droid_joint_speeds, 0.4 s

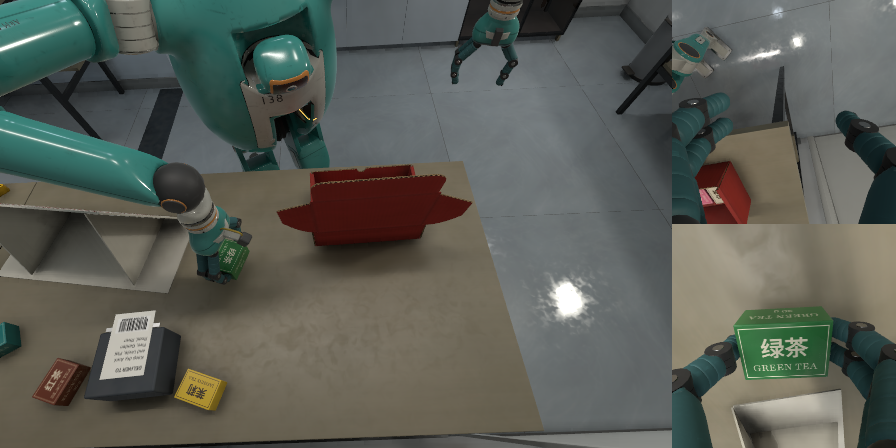R joints 101 79 -113 122 -91 57 -72, 368 -284 881, 0 0 -100, 67 -74 0, 63, tips 0 -40 145, 12 40 147, -12 40 147. L joints 46 112 -47 124 -77 72 76, 308 425 972, 0 0 -100, 70 72 0, 88, tips 0 53 145, 12 -52 147, -12 -52 147. Torso joints 483. Base. Camera 742 -234 1491, -45 25 -86, 53 85 -4

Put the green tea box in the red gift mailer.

[0.13, -0.12, 0.01, 0.47, -0.18, 0.06, 0.35, 0.62, 0.000, 0.000, 0.000, 0.000, 0.000, 0.000, 0.000, 0.000, 0.000, 0.00, 0.00, 0.00, 0.00, 0.00, 0.00, 0.00, 0.30, 0.000, 0.000, 0.000, 0.000, 0.000, 0.000, 0.000, 0.000, 0.000, 0.000, 0.000, 0.000, 0.000]
